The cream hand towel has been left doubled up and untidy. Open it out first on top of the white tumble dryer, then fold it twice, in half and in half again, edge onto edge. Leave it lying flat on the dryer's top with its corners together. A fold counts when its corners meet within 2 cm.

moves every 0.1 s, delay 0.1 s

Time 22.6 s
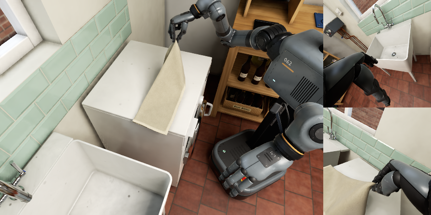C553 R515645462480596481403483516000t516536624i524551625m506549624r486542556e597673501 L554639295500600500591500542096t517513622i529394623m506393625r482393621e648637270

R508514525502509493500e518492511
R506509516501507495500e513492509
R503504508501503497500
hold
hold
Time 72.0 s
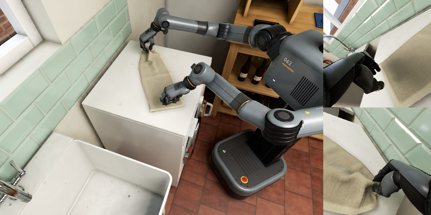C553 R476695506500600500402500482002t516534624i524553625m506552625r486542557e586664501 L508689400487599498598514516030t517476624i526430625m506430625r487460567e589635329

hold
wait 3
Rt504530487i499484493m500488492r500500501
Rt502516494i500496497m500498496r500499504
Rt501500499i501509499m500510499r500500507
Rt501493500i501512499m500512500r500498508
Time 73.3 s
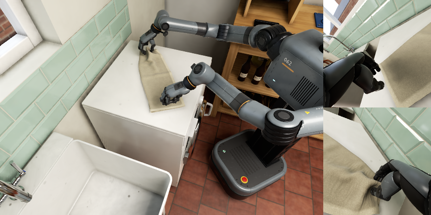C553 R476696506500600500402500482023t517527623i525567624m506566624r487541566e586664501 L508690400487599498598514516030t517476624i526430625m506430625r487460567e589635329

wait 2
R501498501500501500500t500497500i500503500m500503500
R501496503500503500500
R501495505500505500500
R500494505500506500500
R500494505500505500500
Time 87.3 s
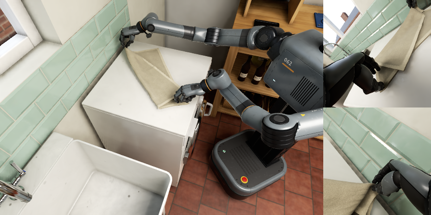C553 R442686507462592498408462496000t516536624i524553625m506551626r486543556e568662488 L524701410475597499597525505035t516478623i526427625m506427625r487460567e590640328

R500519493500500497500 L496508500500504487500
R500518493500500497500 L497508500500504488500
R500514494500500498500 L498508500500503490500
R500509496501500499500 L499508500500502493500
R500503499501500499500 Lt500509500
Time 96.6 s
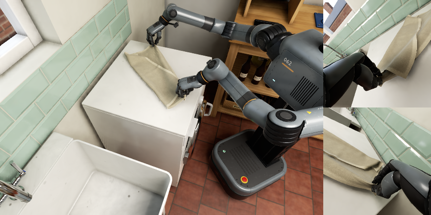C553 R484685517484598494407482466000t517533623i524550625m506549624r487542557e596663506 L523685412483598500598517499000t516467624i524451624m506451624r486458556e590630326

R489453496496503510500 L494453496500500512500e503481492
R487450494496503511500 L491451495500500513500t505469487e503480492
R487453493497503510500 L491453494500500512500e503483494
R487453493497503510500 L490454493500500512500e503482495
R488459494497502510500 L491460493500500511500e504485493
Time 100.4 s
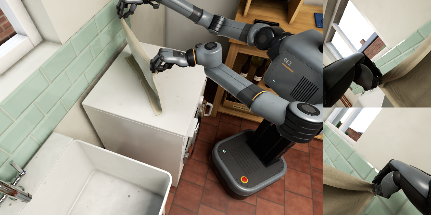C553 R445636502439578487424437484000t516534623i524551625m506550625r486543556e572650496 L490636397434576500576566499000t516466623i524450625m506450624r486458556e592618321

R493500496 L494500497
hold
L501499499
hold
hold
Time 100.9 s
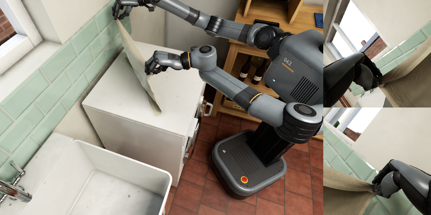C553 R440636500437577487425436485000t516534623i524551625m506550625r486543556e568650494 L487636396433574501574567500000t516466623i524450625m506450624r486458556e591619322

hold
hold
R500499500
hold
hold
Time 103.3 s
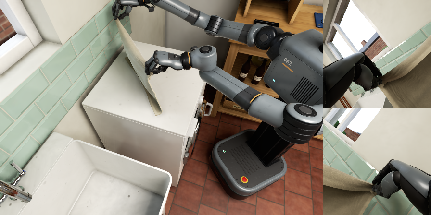C553 R440636500437577487425436485000t516534623i524551625m506550625r486543556e568650494 L487636396433574501574567500000t516466623i524450625m506450624r486458556e591619322

R498483498 L497483499
R497473497500500502500 L496474497500500502500
R494468495499500503500 L494469496500500503500
R488475491499501504500 L488475493500500504500
R483484488499501504500 L482484490500500504500
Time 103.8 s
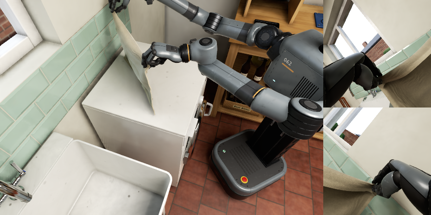C553 R437623498434574487428432486000t516534623i524551625m506550625r486543556e563643490 L483623394430571500571570500000t516466623i524450625m506450624r486458556e592614323

R482493488500501504500 L480493489500500504500e499500504
R484496490500501503500 L483497491500500503500
R492498494 L491499495
L499499499500500501500
R501499500500500501500
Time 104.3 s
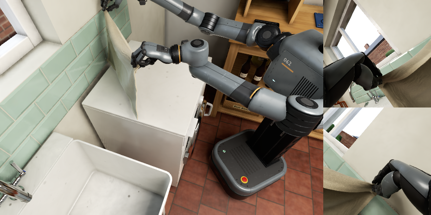C553 R430621494431571487430430487000t516534623i524551625m506550625r486543556e559641485 L476621390427569500569573500000t516466623i524450625m506450624r486458556e591615325

L501499500
hold
hold
hold
R501499500
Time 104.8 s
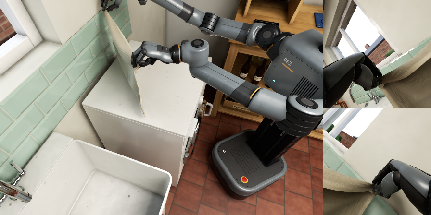C553 R430621494431571487430429487000t516534623i524551625m506550625r486543556e559641485 L476621390427568500568573500000t516466623i524450625m506450624r486458556e591615325

hold
hold
hold
hold
hold
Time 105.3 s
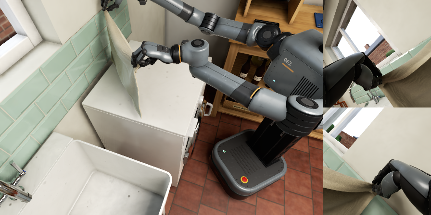C553 R430621494431571487430429487000t516534623i524551625m506550625r486543556e559641485 L476621390427568500568573500000t516466623i524450625m506450624r486458556e591615325

hold
hold
hold
hold
hold
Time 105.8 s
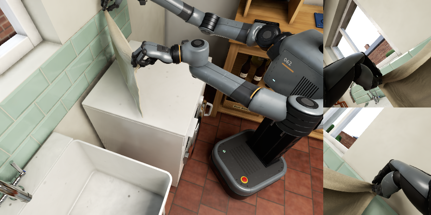C553 R430621494431571487430429487000t516534623i524551625m506550625r486543556e559641485 L476621390427568500568573500000t516466623i524450625m506450624r486458556e591615325

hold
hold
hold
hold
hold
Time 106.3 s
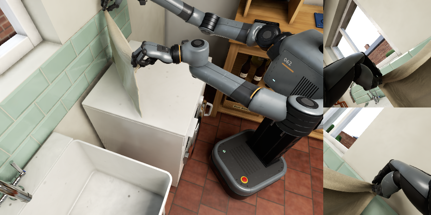C553 R430621494431571487430429487000t516534623i524551625m506550625r486543556e559641485 L476621390427568500568573500000t516466623i524450625m506450624r486458556e591615325

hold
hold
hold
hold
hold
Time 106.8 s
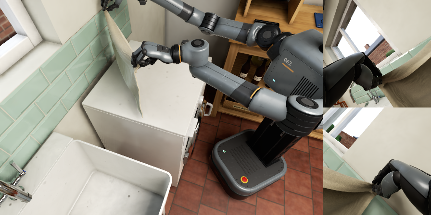C553 R430621494431571487430429487000t516534623i524551625m506550625r486543556e559641485 L476621390427568500568573500000t516466623i524450625m506450624r486458556e591615325

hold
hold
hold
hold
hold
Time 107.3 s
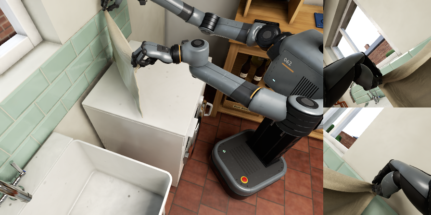C553 R430621494431571487430429487000t516534623i524551625m506550625r486543556e559641485 L476621390427568500568573500000t516466623i524450625m506450624r486458556e591615325

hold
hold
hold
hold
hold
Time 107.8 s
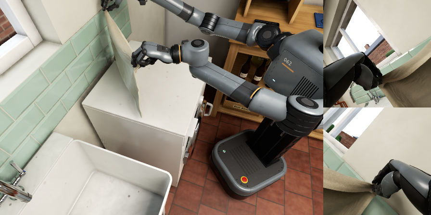C553 R430621494431571487430429487000t516534623i524551625m506550625r486543556e559641485 L476621390427568500568573500000t516466623i524450625m506450624r486458556e591615325

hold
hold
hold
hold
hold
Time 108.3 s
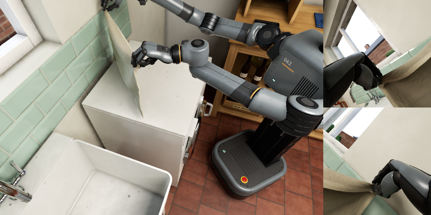C553 R430621494431571487430429487000t516534623i524551625m506550625r486543556e559641485 L476621390427568500568573500000t516466623i524450625m506450624r486458556e591615325

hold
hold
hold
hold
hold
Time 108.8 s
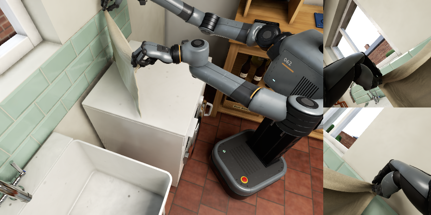C553 R430621494431571487430429487000t516534623i524551625m506550625r486543556e559641485 L476621390427568500568573500000t516466623i524450625m506450624r486458556e591615325

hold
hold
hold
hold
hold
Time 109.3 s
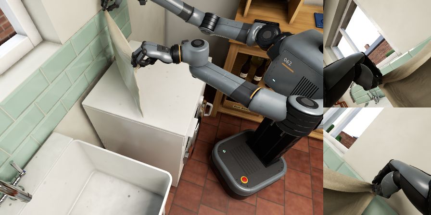C553 R430621494431571487430429487000t516534623i524551625m506550625r486543556e559641485 L476621390427568500568573500000t516466623i524450625m506450624r486458556e591615325

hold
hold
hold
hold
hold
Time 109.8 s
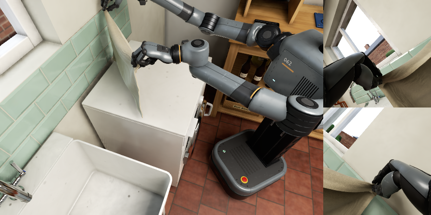C553 R430621494431571487430429487000t516534623i524551625m506550625r486543556e559641485 L476621390427568500568573500000t516466623i524450625m506450624r486458556e591615325

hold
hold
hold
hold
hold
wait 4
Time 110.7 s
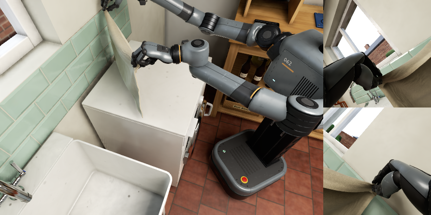C553 R430621494431571487430429487000t516534623i524551625m506550625r486543556e559641485 L476621390427568500568573500000t516466623i524450625m506450624r486458556e591615325

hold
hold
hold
R501501500 L501501500
R504506502500500499500 L504506502500500499500
R506512504500500497500 L507512504500500497500
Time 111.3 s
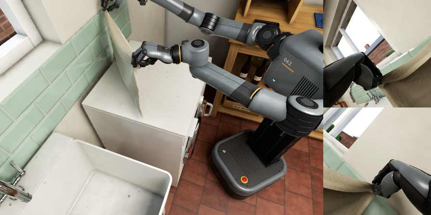C553 R431622494431571487430430487000t516534623i524551625m506550625r486543556e559641485 L476622391427569500569573500000t516466623i524450625m506450624r486458556e591615325

R509518506501499496500 L510517506500500495500
R511522506501498495500 L512521507500500493500
R514525508501498494500 L516524508500500493500e501502496
R518526510502498493500 L519527510500500492500e501500497
R521529511502498493500e518509517 L521529511500500492500
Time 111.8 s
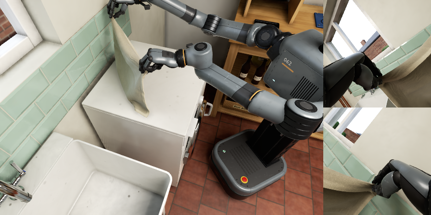C553 R437634498438577487424437484000t516534623i524551625m506550625r486543556e563646490 L483633394435576501576565500000t516466623i524450625m506450624r486458556e591617324

R522530512502498493500 L523529511499500492500
R522530513501497492500 L524530511500500491500
R522530512501497492500 L523530512500500491500
R522531511502497492500 L523531512500500491500
R522531512502497492500 L523530511500500491500e499504502
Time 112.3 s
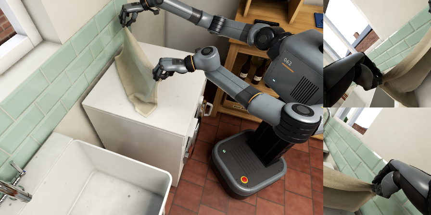C553 R449651504450586487417448478000t516534623i524551625m506549625r486543556e573651497 L496651401448585500585552500000t516466624i524451624m506451624r486458556e591620323

R523529512502498492500 L523529511500500492500
R523529512502498492500 L523528512500500492500
R522527511503497492500 L523527512500500491500
R522527511503497491500 L523527511500500491500
R523526511503497491500 L523526511499500491500e498506506
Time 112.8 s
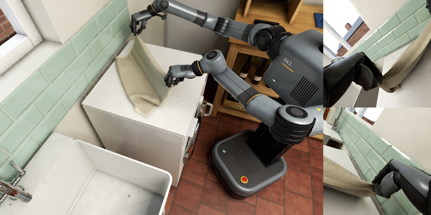C553 R461667510464593489412462472000t517534623i524550625m506549624r486543556e582656502 L509667407462593501593538500000t516467624i524451624m506451624r486458556e590625324

R523526511502498492500 L524526511499500491500e498506505
R523526511502498492500 L524526512500500492500e498507505
R524527511503497492500 L523527512500500491500e498509507
R522525511503497492500 L522525511500500491500e499508507
R521524510503498492500 L522524511500500492500
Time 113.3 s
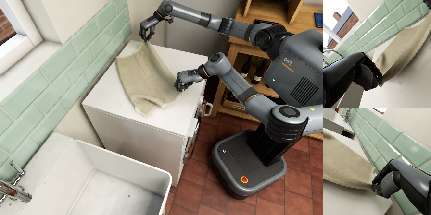C553 R475682516479597492409477466000t517534623i524550625m506549624r486543556e589658505 L522682413478598500598522499000t516467624i524451624m506451624r486458556e589629327

R517519508502498494500 L518519508500500494500
R513513506501499495500 L513513506500500495500
R507506503501499497500 L506506503
L502502501
hold
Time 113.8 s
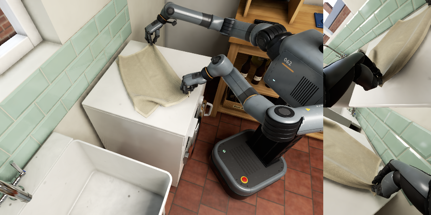C553 R482690520487599495408486463000t517534623i524550625m506549624r486543556e593659506 L529690417486599500599514500000t516467624i524451624m506451624r486458556e589633330

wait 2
R500500500
R503501501 L502501501
R507504504501500499500 L507503503500501499500
R512506506501500497500 L513506505500501497500
R515507507501500497500 L515507507500500497500
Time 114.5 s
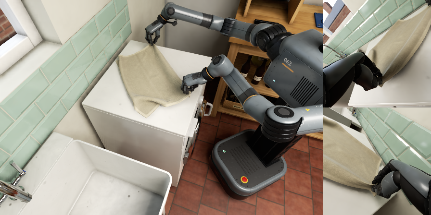C553 R483690520488599495408487463000t517534623i524550625m506549624r486543556e594659507 L530690417487599500599513499000t516467624i524451624m506451624r486458556e589633330

R515507508501500497500 L516507507500500497500
R515507508501500497500 L516507507500500497500
R515507507501500497500 L515507507500500497500e499500506
R514507506501500497500t504531487 L514507506500500497500
R509504504501500498500 L510504504500500497500
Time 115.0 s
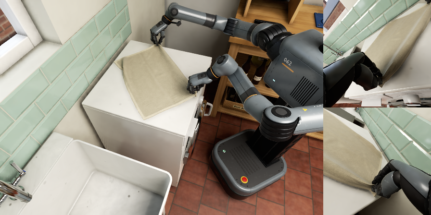C553 R491695525493600497407493463000t517534623i524550625m506549624r486543556e599660508 L539695421493600500600507499000t516467624i524451624m506451624r486458556e589635332

R504502502m500486492 L504502502
hold
hold
hold
hold
R495500497 L495500497
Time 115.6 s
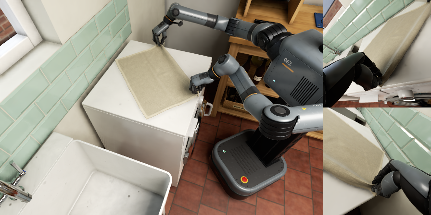C553 R494696526495600498407495463000t517534624i524550625m506549624r486543556e601661509 L541696423495600500600505499000t516467624i524451624m506451624r486458556e589635333

R490500495 L490500494
R487500494 L488500494
R488500494 L489500494
L493500496
R499500499 L498500499
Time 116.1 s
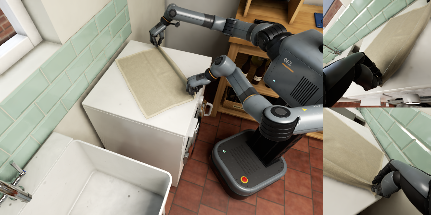C553 R488696523495600498407495463000t517534624i524550625m506549624r486543556e596660507 L536696420495600500600505499000t516467624i524451624m506451624r486458556e589636332

hold
hold
hold
Rt503528489i499485493m500488493 Lt504472489i499514494m500510494r500500501
Rt502513495i500498498m500502497r500499504 Lt503487495i500500499m500498498r500501504
Rt500494500i501516501m500514500r500499505 Lt501506500i502483502m500482501r500503507
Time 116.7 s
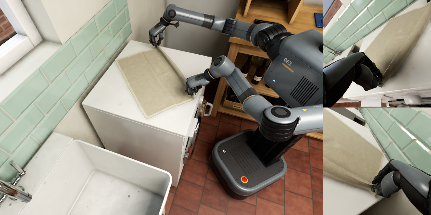C553 R488696523495600498407495463000t517534624i524550625m506549624r486543557e596660507 L536696420495600500600505499000t516467624i524451624m506451624r486458557e589636332

Rt500486500i502520500m500519500r500497507 Lt501514500i502479501m500478501r500501506
Rt500482501i502518500m500519501r500498507 Lt501517501i502481500m500478501r500500506
Rt500489500i501512499m500514500r500499505 Lt500510500i501488499m500490500r500500504
Rt500497500i500505499m500507500 Lt500503500
Ri500502500m500502500
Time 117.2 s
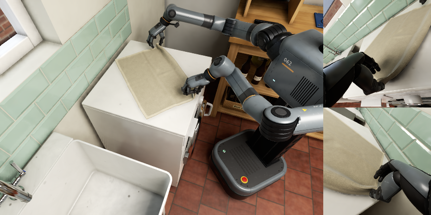C553 R488696523495600498407495463037t517519623i526573625m506573624r487540566e596660507 L536696420495600500600505499037t517480624i526427625m506426624r487460566e589636332

hold
hold
Li500501500
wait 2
R498499499499500502500e502499501 L498500499500500503500
R496499498498500505500 L496499498500500506500
R495499497497500508500 L493499496500500509500
R493500496496500511500 L490499495500500512500
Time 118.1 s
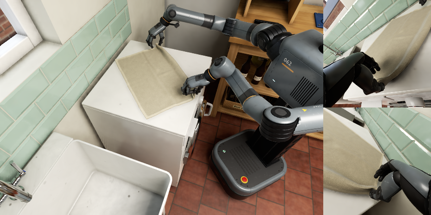C553 R487696523492600497407491463038t517520623i526574625m506574624r487540567e596660508 L535696420491600500600509499037t517480624i526427625m506426624r487460567e589636332

R492501495494500513500 L489500494500500514500e500499498
R492501496494500514500 L490501494500500515500
R494501498495500513500 L493502496500500514500
R498502499496500511500 L497503498500500512500
R503502500497500508500 L502503500500500508500
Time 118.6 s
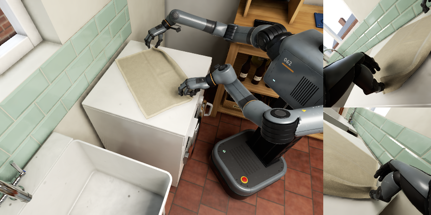C553 R483696521469594487412467465038t517520623i526574625m506574624r487540567e600669505 L529696417466594500594534499037t517480624i526427625m506426624r487460567e589637330

R507503503498500504500 L506504502501500504500
R510504504499500502500 L510504505
R512504505 L512504506500500501500
R513504506 L512504506
R511503505500500501500 L510504506e499500507
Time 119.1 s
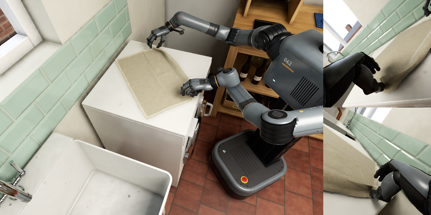C553 R486698522461591485415458467037t517520623i526574625m506574624r487540567e605673503 L532698419458591501591542499037t517480624i526427625m506426624r487460567e589639332

R506502503 L506502503
R502500501 L503501501
hold
L500500500
R500500499500500499500 L500499500500500501500
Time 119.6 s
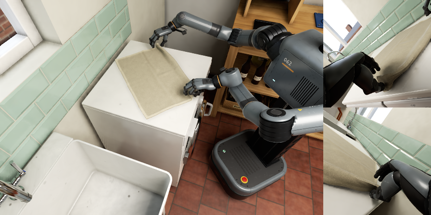C553 R489699524461591485416458467037t517520623i526574625m506574624r487540567e607674503 L535699420458591500591542499037t517480624i526427625m506426624r487460567e589640333

R499499499501500498500 L500500500
R498499499502500496500 L501501500
R498498499503500492500 L502501500
R497497498504500490500 L502501501
R496497497505500488500 L504501502
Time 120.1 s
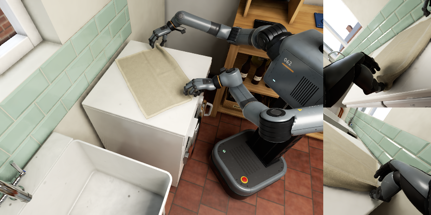C553 R489698523469594488412467465037t517520623i526574625m506574624r487540567e604670505 L536699420457590500590543499037t517480624i526427625m506426624r487460567e589640333

R496498497505500486500 L506501502
R496497498505500486500 L507501503
R497498499505500489500 L506501503
R498498499504500492500 L505501502
R500500499502500494500 L504500502
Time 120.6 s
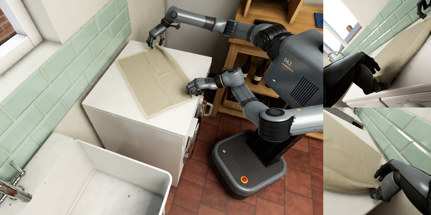C553 R487697523491600496407491463037t517520623i526574625m506574624r487540567e596661507 L539699422457591500590543499036t517479623i526427625m506426624r487460567e589641334

R499499499501500497500
hold
R500500500 Lt500502500
hold
Rt500503500i500497500m500498500
Rt500505500i499494500m500495500
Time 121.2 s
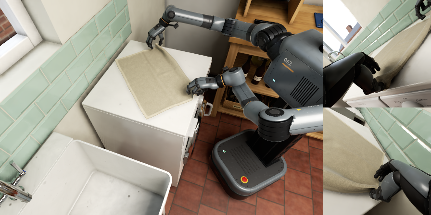C553 R487697523495600498407495463037t517520623i526574625m506574624r487540567e595660507 L539699422458591500591542499036t517480623i526427625m506426624r487460567e589641335

hold
Rt500504500i499494500m500495500
Rt500503500i499494500m500495500 Lt500502500
Rt500503500i499494500m500495500
Rt500504500i499494500m500495500
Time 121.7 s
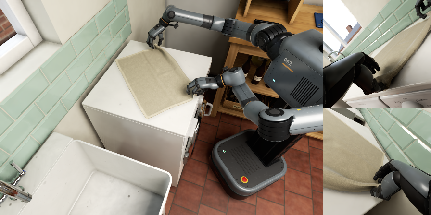C553 R487697523495600498407495463023t517526623i525565625m506566624r487540567e595660507 L539699422458591500591542499037t517480623i526427625m506426624r487460567e589641335

Rt500504500i499494500m500495500 Lt500502501
Rt500504500i499494499m500495500
Rt500504500i499493499m500495500
Rt500504500i499494500m500495500
Rt500504500m500495500
